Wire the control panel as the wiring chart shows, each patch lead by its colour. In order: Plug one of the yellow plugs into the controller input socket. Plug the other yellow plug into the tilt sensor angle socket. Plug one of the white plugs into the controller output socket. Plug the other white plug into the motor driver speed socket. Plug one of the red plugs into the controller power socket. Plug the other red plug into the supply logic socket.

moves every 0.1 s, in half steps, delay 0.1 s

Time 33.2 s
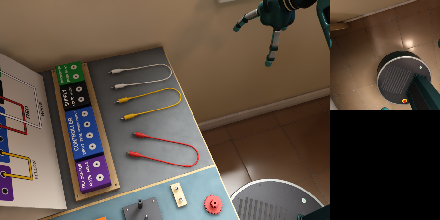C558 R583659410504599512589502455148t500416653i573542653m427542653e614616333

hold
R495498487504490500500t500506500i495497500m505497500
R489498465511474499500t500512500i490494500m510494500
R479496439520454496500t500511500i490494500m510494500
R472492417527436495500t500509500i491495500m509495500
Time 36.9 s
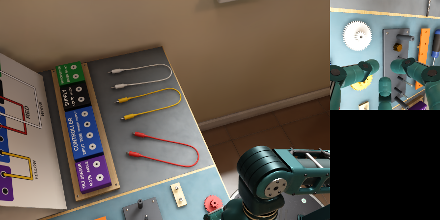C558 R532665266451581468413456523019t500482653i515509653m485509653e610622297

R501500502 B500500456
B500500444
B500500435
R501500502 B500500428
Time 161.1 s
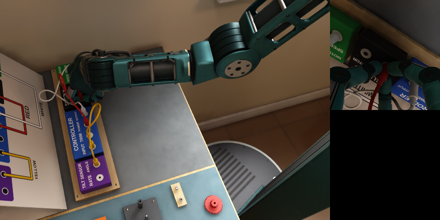C558 R453675363468595506529515406011t500486653i512507651m488507652e541610351

R504496498m495503500
R506492499i503502501
R514486497i501501501m498501501
R526478493501500502500m499501501
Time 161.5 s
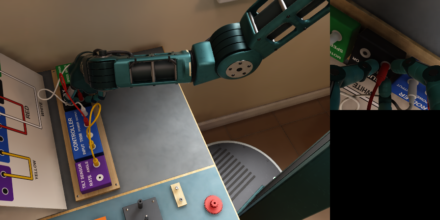C558 R453674363468595506529515406022t500481652i516509652m483510652e542611351

R540466490502500508500
R556456491503500514500
R577450496503500519500m501499500
R594448502504500520500t500497500i502501500m499500500
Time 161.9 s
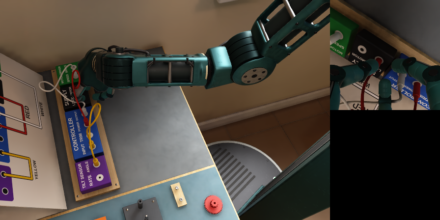C558 R461667362463593507528518406023t500481653i517510653m481511653e553616351

R597452517t500492500i507504500m494503500
R590460525t500491500i508505500m493504500
R572472525500500500500
R551484519
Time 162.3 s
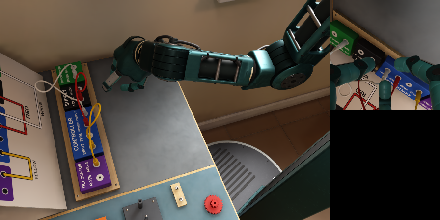C558 R480657364454589508526522406035t500474653i522513653m478513653e575622354

R527492508
R508498503
hold
hold
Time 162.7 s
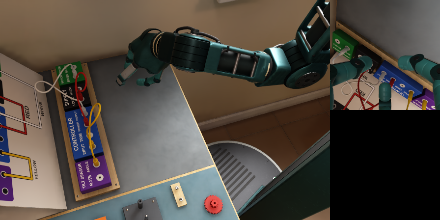C558 R487654367454589508526522406041t500471653i525514653m475514653e582623355

R500500500
hold
hold
hold
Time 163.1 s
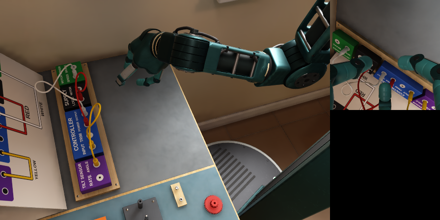C558 R487655367455589508526522406041t500471653i525514653m475514653e582623355

hold
hold
hold
hold
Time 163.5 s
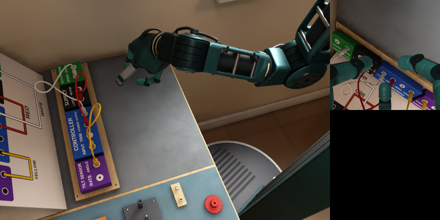C558 R487655367455589508526522406041t500471653i525514653m475514653e582623355

done
